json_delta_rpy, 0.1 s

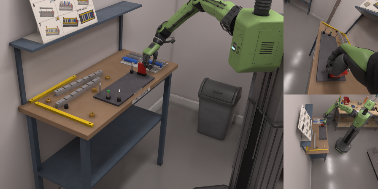R 366 -554 89, 2 4 -100, 90 44 3, 14, tips 15 31 124, 24 59 126, 7 60 126, -10 42 56. Base. Camera 816 1304 964, -19 -85 -49, -98 19 5

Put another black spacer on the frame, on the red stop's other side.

{"arm": {"position": {"x": -0.1, "y": -0.2, "z": -2.2}, "grip": 0.00}}
